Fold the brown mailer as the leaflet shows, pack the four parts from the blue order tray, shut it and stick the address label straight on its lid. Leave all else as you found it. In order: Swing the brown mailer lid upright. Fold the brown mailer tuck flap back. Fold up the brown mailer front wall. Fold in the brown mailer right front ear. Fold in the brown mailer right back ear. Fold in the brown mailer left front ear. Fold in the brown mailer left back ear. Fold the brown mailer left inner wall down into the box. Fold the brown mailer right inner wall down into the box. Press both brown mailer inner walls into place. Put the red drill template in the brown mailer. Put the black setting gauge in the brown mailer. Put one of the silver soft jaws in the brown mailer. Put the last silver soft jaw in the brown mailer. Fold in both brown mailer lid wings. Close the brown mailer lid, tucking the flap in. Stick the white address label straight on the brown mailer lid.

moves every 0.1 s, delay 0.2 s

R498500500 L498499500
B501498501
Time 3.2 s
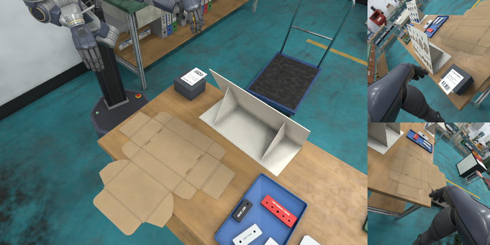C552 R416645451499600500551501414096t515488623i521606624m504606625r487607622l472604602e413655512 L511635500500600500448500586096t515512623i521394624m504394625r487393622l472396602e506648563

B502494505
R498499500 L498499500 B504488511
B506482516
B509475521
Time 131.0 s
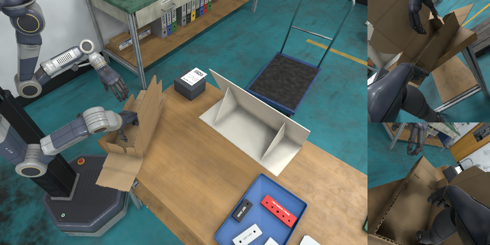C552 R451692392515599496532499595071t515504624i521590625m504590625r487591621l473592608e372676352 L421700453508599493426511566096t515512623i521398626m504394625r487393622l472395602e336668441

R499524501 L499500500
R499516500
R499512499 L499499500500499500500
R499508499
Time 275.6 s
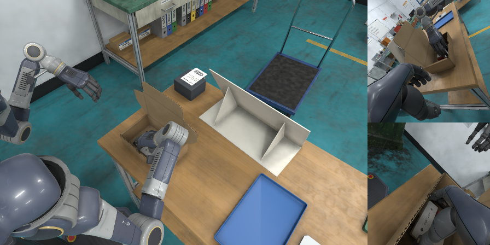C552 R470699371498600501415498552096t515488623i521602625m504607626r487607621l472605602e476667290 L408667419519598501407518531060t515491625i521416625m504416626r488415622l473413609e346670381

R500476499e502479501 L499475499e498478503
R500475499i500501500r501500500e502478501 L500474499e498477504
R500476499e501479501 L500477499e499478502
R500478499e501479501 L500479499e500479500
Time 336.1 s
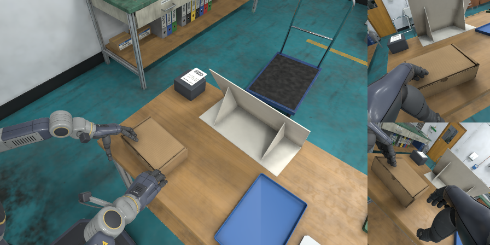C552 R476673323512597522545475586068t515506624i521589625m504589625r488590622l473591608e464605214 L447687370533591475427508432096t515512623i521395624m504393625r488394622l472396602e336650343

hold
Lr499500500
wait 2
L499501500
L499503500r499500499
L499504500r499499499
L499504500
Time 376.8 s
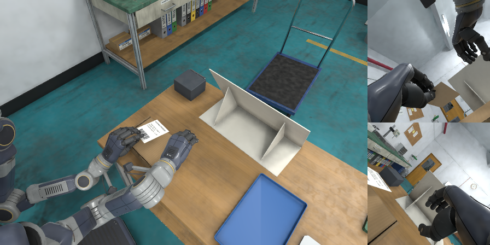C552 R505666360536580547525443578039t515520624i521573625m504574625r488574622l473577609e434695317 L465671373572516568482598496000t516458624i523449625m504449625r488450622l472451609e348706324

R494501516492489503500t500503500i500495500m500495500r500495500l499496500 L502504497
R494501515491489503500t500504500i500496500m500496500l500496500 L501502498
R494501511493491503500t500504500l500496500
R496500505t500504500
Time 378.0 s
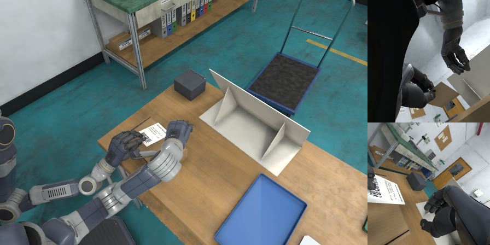C552 R501667369520590538509459591022t515529624i521565625m504566625r488567622l472568609e446690318 L466673371571516569482598496000t516458624i523449625m504449625r488450622l472451609e349706324

Re512506485
Li497516493m500503499r501504498
R499499500
hold
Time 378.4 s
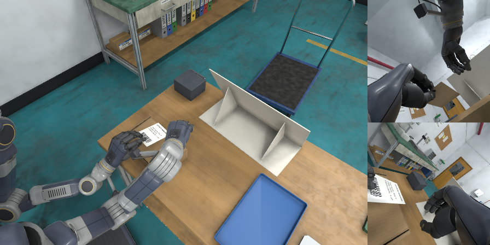C552 R501667369520590538508460591024t515527624i521566625m504566625r488567622l472568609e450693312 L466673371571516569482598496000t516458624i522449625m504449625r488450622l472451609e349706324

Lt501480491i501514494m500504498r500501499
hold
hold
R498497501500499499500 Li498515493
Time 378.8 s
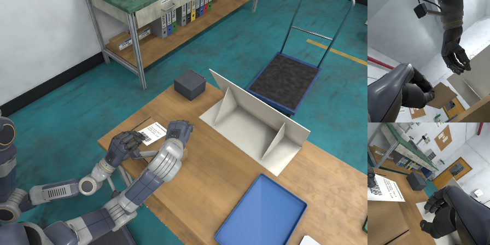C552 R501667369520590538508459591024t515527624i521566625m504566625r488567622l472568609e450693312 L466673371571516569482598496000t514458624i520448626m504449625r488451621l472451609e349706324

R497493504501498499500e507498498
R496488508502496498500e511496496
R494483511503494497500e514494497 Lt502481492i501514494
R491480514503492496500e518491496
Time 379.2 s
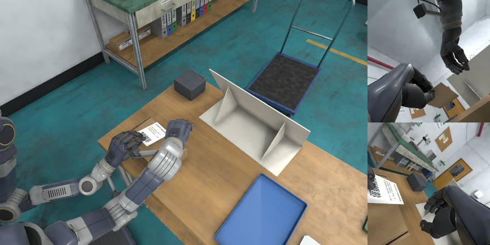C552 R500665371520590540506458591024t515527624i521566625m504566625r488567622l472568609e453692311 L466673371571516569482598496000t513458624i518448625m504449625r488450621l472451609e349706324

R490479515502490496500e522489494
R489478515502489496500e525487492
R487481514501489496500e526486489
R486485512499489497500e528485486
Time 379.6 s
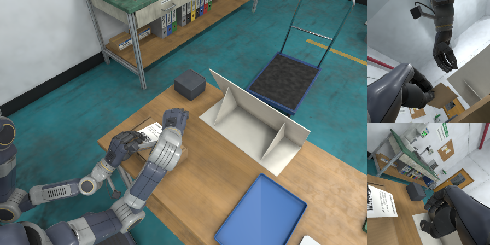C552 R497656377520587545491456589024t515527624i521566625m504566625r488567622l472568609e462687309 L466673371571516569482598496000t514458624i519448625m504449625r488450621l472451609e349706324

R488491510497489499500e529483483
R490498507495490500500e529481480
R493504503493492501500e528481477 Lt503480492r500501500
R497509499492494502500e526480475
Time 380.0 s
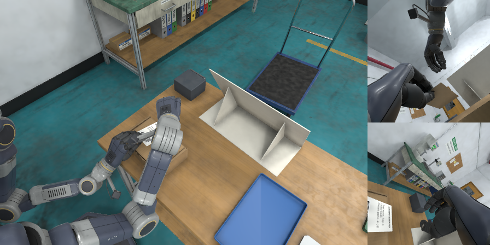C552 R492651383515588545475459588024t515527624i521566625m504566625r488567622l472568609e475679301 L466673371571516569482598496000t514458624i519448625m504449625r488450621l472451609e349706324

R502514496491496504500e524480474
R505518493490498505500e521480473
R508519489490500505500e517481474
R510519487491501506500e514482475
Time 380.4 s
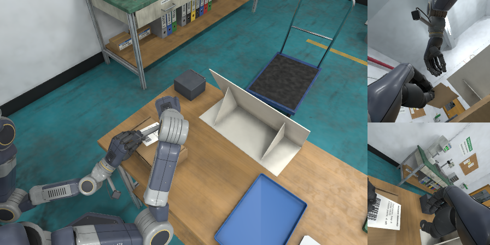C552 R491657382508594534469470590024t515527624i521566625m504566625r488567622l472568609e485670290 L466673371571516569482598496000t514458624i519448625m504449625r488450622l472451609e349707324

R511518487492502506500e512484477
R511515488493503505500e509486481
R510512489494503504500e506489486
R507509491496502503500e504492490
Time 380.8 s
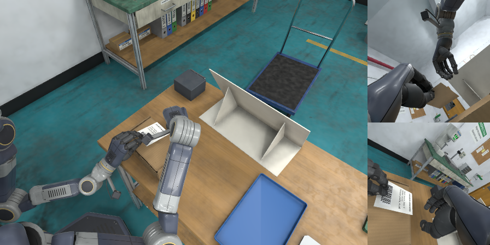C552 R496665375500598520474480594024t515527624i521566625m504566625r488567622l472568609e490663279 L467673371571516569482598496000t514458624i519448625m504449625r488450622l472451609e349706324

R503505495498502501500
R500501498499501500500 Lt504481492
hold
hold
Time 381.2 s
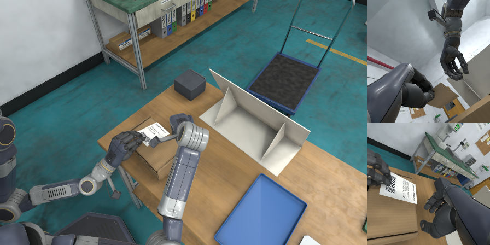C552 R499669372497599515477484596024t515527624i521566625m504566625r488567622l472568609e491661276 L467673371571516569482598496000t514458624i519448625m504449625r488450622l472451609e349706324

hold
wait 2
R498498501
hold
hold
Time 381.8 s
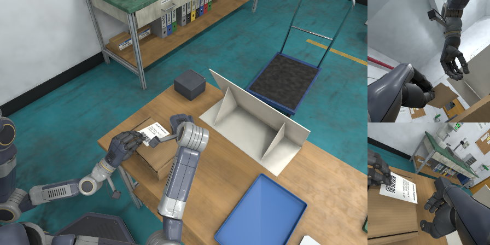C552 R499669372497599515477485596024t515527624i521566625m504566625r488567622l472568609e491661276 L467673371571516569482598496000t514458624i519448625m504449625r488450621l472451609e349706324

hold
R492504507499499500500i500501500r500496500l500496500 L501504496500500499500
R486508513498499499500t500508498i500497499m500498499r500495500l500495500 L504509493499500498500
R484510516497499499500t500502500i500498500m500497500r500497500l500497500 L505511494499500497500
R484510515497498499500t500503501i500497501m500496501r500495500l500494500 L504510494499500497500
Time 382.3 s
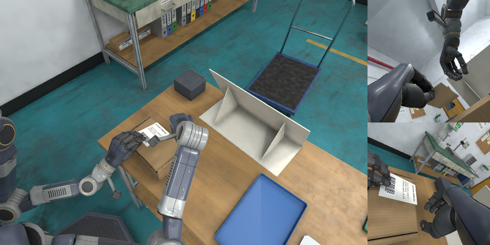C552 R497670374497599514476486596024t515528624i521566625m504566625r488565622l472566609e491661279 L467675370571515568483598496000t514458624i519448625m504449625r488450621l472451609e349707324

R486510513497498499500i500498501m500497501r500495500l500494500 L502509495499500498500
R488510510498499499500t500503500i500496500m500495500r500495500l500494500e499498508 L501508497499500499500
R490510508t500505500i500494500m500494500r500495500l500494500 L500506498499500499500
R492509507499499500500t500505500i500495500m500495500r500495500l500494500 L499505499
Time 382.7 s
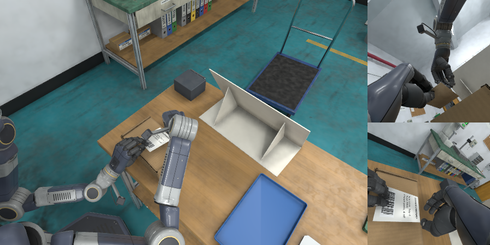C552 R491675380498600509474491596016t515531625i521563626m504562626r488559622l472559610e490661284 L469679368572514568487599494000t514458624i519448625m504449625r488450621l472451609e351707325

R493510505t500504500i500495500m500495500r500495500 L499506500
R494511504t500505500i500494500m500494500r500496500 L499505500
R495511503t500505500i500494500m500495500 L499504500
R496510502t500505500i500495500m500496500 L499503500
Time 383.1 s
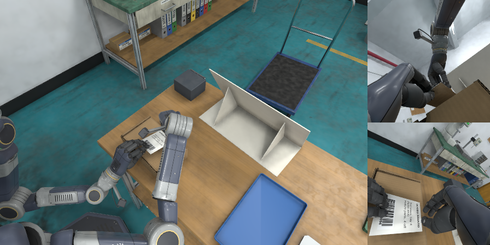C552 R488680383498600508473492596005t515537624i521556626m504555626r488553622l472553610e489663286 L469682368572514568487599493000t514458624i519448625m504449625r488450621l472451609e351708326

R497506501t500503499i500497499m500498499 L499502500
Rt501515494i499490496m500495498
Rt503526488i498485493m500493496
Rt505535480i498479490m501490495
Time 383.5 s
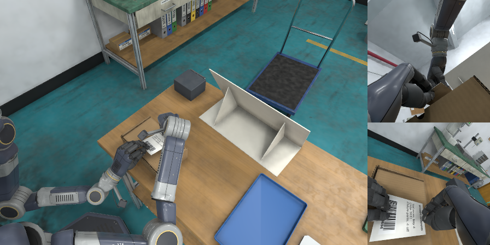C552 R487683384498600508473492596000t515541624i521552626m504550625r488551622l472553610e488665286 L470683368572514568487599493000t514458624i519448625m504449625r488450621l472451609e351708327

Ri498479490
hold
Rt506530482
R499499500 L498498500
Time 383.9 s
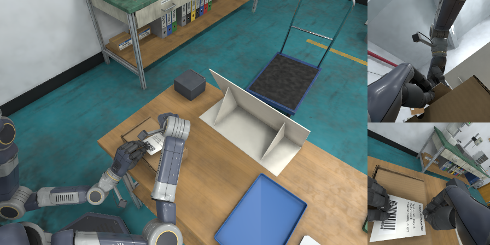C552 R487683384498600508473492596000t514547622i521552626m505549625r488551622l472553610e489665286 L470683368572514568487599493000t514458624i519448625m504449625r488450621l472451609e351708327

Lt505480492m501505497r500501500
hold
hold
R499501498 L499500500500501500500
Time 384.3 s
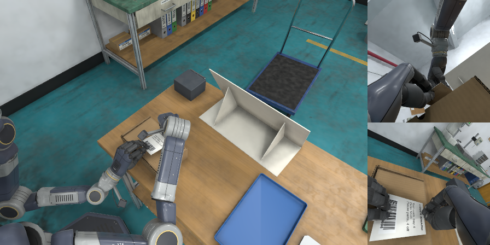C552 R487683384498600508473492596000t515547622i522551626m505549625r488551622l472553610e489665286 L469683368572514568487599493000t515458624i519448625m505449625r488450622l472451609e351708326

R499503497 L498500500
R498504497
R499504498 L498501501
R499504499
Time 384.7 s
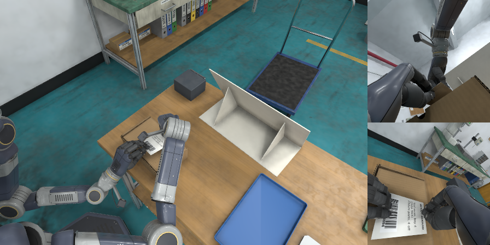C552 R487684383498600508473492596000t515547622i522551626m505549625r488551622l472553610e488666285 L469683368572514568487599493000t515458624i519448626m505449625r488450622l472451609e350708327

R499503500
R499502500
R499502500
hold
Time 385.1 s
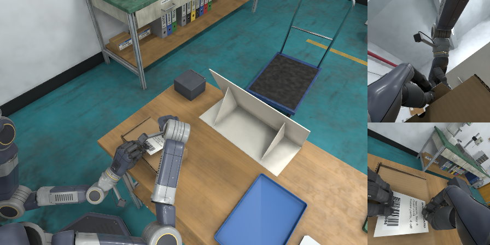C552 R487686383498600508473492596000t515547622i522551626m505549625r488551622l472553610e488666285 L469684368572514568487599493000t515458624i519448625m505449625r488450622l472451609e350708327

hold
R499502500 Lt502490496i500507497m500503498
L499497500t501500500i500501500m500501500r500501500
L499496499t500501500i500499500m500498500r500498500l500498500
L498497499t500502500i500497500m500497500r500497500l500497500
L497498498t500503500i499494501m500496500r500495500l500495500
L496498497t500504499i500494500m500495500r500492500l500491500
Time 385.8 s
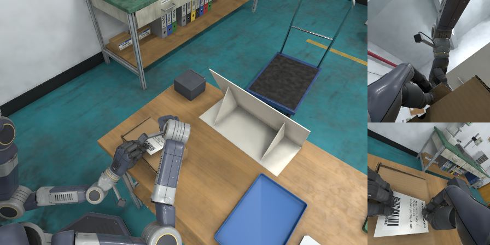C552 R487686383498600508473491596000t515547622i522551626m505549625r488551622l472553610e488667285 L469683368572514568487599493000t515461625i519447626m505447625r488449622l472450609e350708327

L495499496t500504499i501496499m500496500l500493500
L494500496i502498499l500494500e495501504
L494500496t501501500l500497500
R499502500 L495500496m499499500
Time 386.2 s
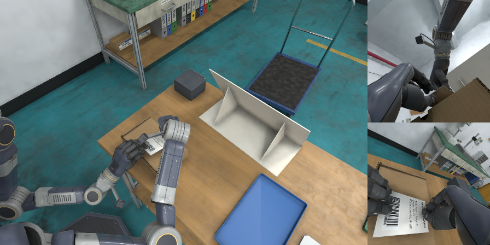C552 R487686383498600508473491596000t515547622i522551626m505549625r488551622l472553610e488667285 L468683366572514568487599493009t515466624i519442625m505442625r488441622l472441609e348708327

L495501495t501499500
R499502499 L494501495
R500502500 L493500494t500498500
R500501500 L491499493
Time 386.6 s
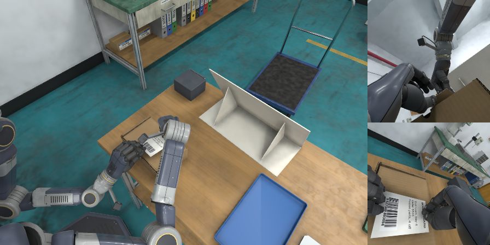C552 R487686383498600508473492596000t515547622i522551626m505549625r488551622l472553610e488667284 L466683364572514568487599493011t515467624i521441625m504441625r488441622l472439609e346707327

L489498492
R499501500 L489498493
L493498496
hold
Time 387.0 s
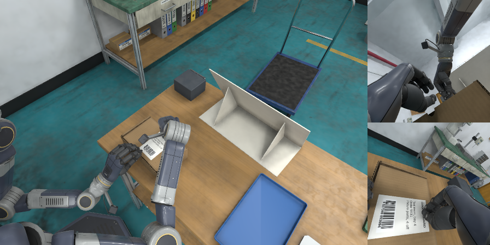C552 R487687383498600508473492596000t515547622i522551626m505549625r488551622l472553610e488667284 L462682361572514568487599493009t515465624i521441625m504441625r488441622l472439609e342706325

hold
hold
R499502499 L493497502t500503500i500498500m500497500r500497500l500497500
L487494505t500505500i500495500m500495500r500495500l500495500
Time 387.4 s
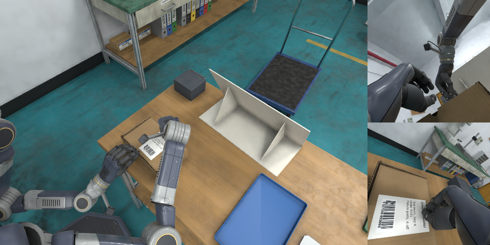C552 R487687383498600508473492596000t515547622i522551626m505549625r488551622l472553610e488667284 L461682361572514568487599493009t515465624i521441625m504441625r488441622l472439609e341706325

L485493507m500495500r500495500l500495500
L484493508t500504500i500496500r500496500l500496500
L485492507t500504500i500496500m500496500r500496500l500496500
L487492508t500504500i500496500m500496500r500496500l500496500
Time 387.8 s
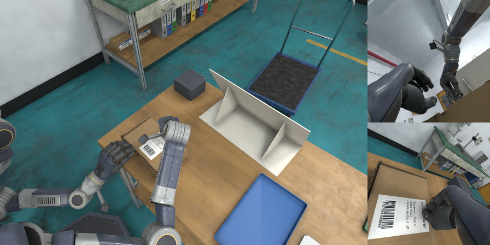C552 R487687383498600508473491596000t515547622i522551626m505549625r488551622l472553610e488667284 L455680364572514567487599493019t515470624i521436625m504436625r488435622l472433609e336704325

R498498500 L488491509499502501500t500506500i500494500m500494500r500495500l500495500
R496495498 L489491509497503502500t500504500i500496500m500497500
R490494493 L488491510497503503500t500506500i500494500m500494500r500494500l500494500
R484497487e501503488 L488491510497503503500t500504500i500497500m500496500r500496500l500496500
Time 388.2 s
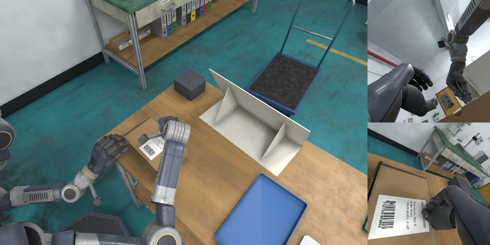C552 R487686383498600508473492596000t515547622i522551626m505549625r488551622l472553610e488667284 L450676368574517565485599492031t515476624i521430625m504430625r488430622l472428609e330701324

R480501484 L489490510496503502500t500507500i500494500m500493500r500494500l500493500
R481503484 L489489511496503502500t500504500i500497500m500497500r500497500l500497500
R488505489500500500500 L489490511497503503500t500507500i500493500m500494500r500493500l500494500
R495505495 L490490511497503503500t500503500i500497500m500497500r500497500l500497500
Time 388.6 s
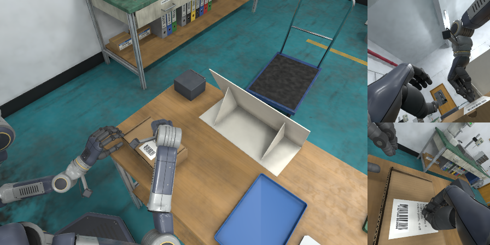C552 R479686377498600508473492596000t515547622i522551626m505549625r488551622l472553610e488670279 L446672372576523560480597487043t515482624i521424625m504424625r488424622l472421609e326698322

R498504499 L491490512496503503500t500507500i500493500m500493500r500493500l501496500
R499504500 L491489512496503503500t500503500i500497500m500497500r500497500l500497500
R499505500 L490490513497503503500t500508500i500493500m500493500r500493500l500493500
L491490513497503503500t500503500i500497500m500497500r500497500l500496500
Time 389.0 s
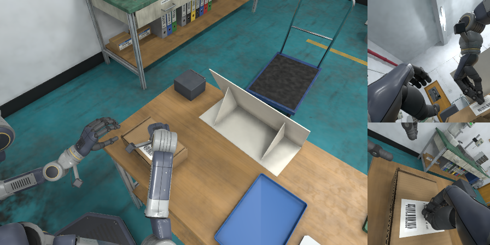C552 R478687376498600509474491596000t515547622i522551626m505549624r488551622l472553610e487671277 L442668377578531555474595483055t515488624i521418625m504418625r488417622l473417609e324695319

L492490514496503502500t500508500i500492500m500492500r500492500l500493499
L493490514497503502500
L496494508
L498498502i500499500
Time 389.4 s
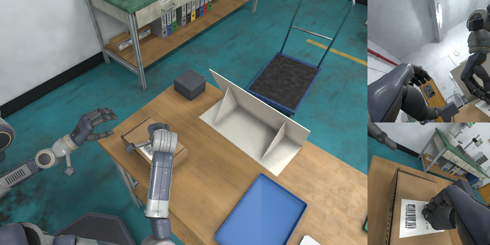C552 R478687376498600509474491596000t515547622i522551626m505549624r488551622l472553610e487671277 L439664383579536550470593480070t515495624i521410625m503410625r488410622l472409608e327695316

hold
hold
R499500499
R498496496
R496494488
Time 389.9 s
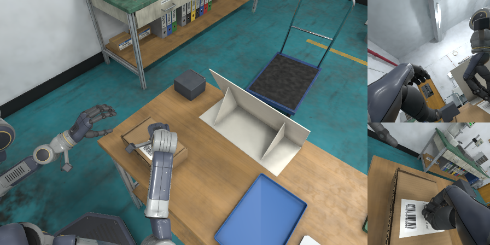C552 R478687376498600509473491596000t515547622i522551626m505549625r488551622l472553610e487671277 L439663384579537549469593480073t515497624i521409625m503409625r488408622l472408608e328695316

R494493478
R494497474
R495502476e498506479
R497505485
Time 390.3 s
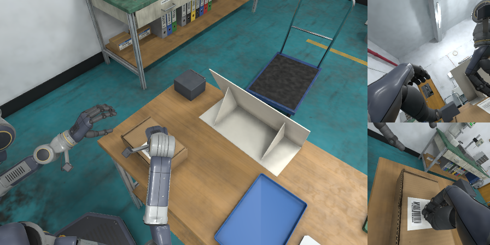C552 R476685368498600508473491596000t515547622i522551626m505549625r488551622l472553610e486673271 L439663384579536549469593480073t515497624i521409625m503409625r488408622l472408608e327695316

R498506494
R499505499
R499503500
hold
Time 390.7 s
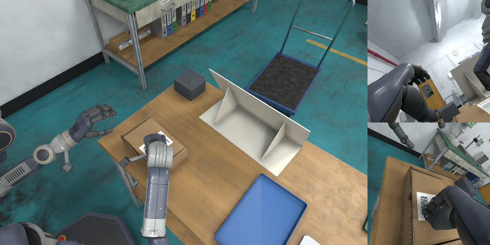C552 R475688364498600508473491596000t515547622i522551626m505549625r488551622l472553610e486675267 L439663384579537549469593480073t515497624i521409625m503409625r488408622l472408608e328695316

hold
R500499500
R498495502
R491493509
R484494516
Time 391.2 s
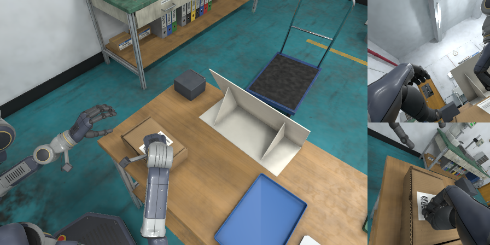C552 R475687364498600508473492596000t515547622i522551626m505549625r488551622l472553610e486674268 L439663384579537549469593480073t515497624i521409625m503409625r488408622l472408608e328695316

R481498518 L498499500499500500500
R482503516
R489505510
R496505504
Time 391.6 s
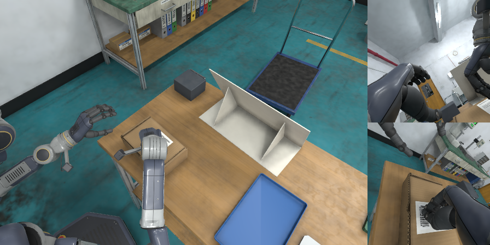C552 R469686371498600508473492596000t515547622i522551626m505549625r488551622l472553610e486673275 L438663384579537549469593479073t515497624i521409625m503409625r488408622l472408608e328695315

R498504500
hold
R499502499
hold
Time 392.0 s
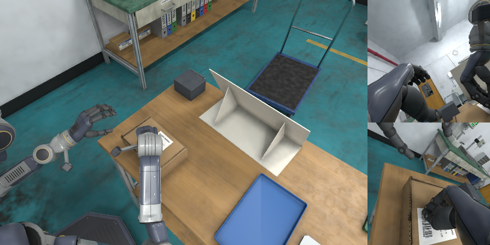C552 R467688372498600508474491596000t515547622i522551626m505549625r488551622l472553610e486674276 L439663384579537549469593479073t515497624i521409625m503409625r488408622l472408608e328695315

R499498500
R502495502
R514492514t505529483e505488511
R525492526
R529495530 L499500500
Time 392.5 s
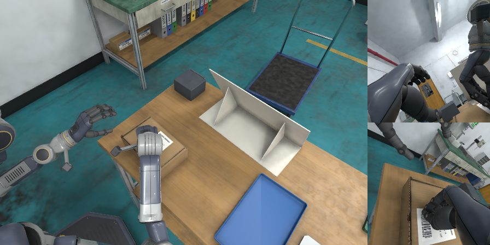C552 R469686374498600508473492596000t515547622i522551626m505549625r488551622l472553610e487671278 L439663384579537549469593479073t515497624i521409625m503409625r488408622l472408608e328695315

R527500529t504524487i497482492m500493496
R517504518
R506506507
R501505501t504522488i497484492m500494496
